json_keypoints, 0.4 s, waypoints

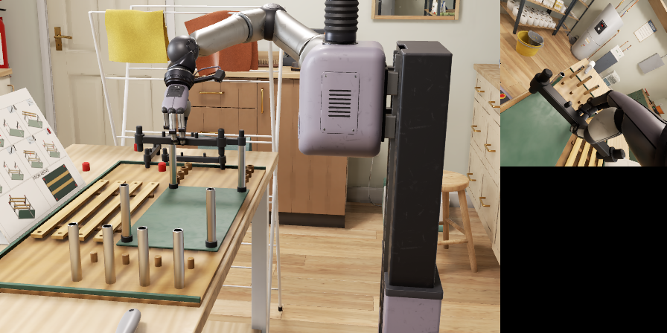R 387 -42 211, -1 -1 -100, 0 100 -1, 12, tips 12 28 104, 20 51 106, 5 52 105, -8 36 47. Base. Camera 15 1358 556, 15 -95 -27, -99 -16 0
{"arm": {"points": [387.6, -41.1, 330.6, 386.9, -57.7, 210.7, 386.9, -26.2, 210.5], "thumb": [12.5, 27.6, 104.2], "index": [20.4, 51.4, 105.8], "middle": [5.5, 52.1, 104.9], "ring": [-8.4, 36.5, 46.7]}, "base": [0.0, 0.0, 0.000]}

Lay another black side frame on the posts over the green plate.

{"arm": {"points": [385.4, 69.0, 317.2, 385.1, 59.3, 197.2, 385.1, 79.3, 197.2], "thumb": [13.5, 39.6, 100.7], "index": [19.0, 45.5, 104.0], "middle": [5.1, 47.4, 102.9]}, "base": [-0.1, -0.1, 0.000]}
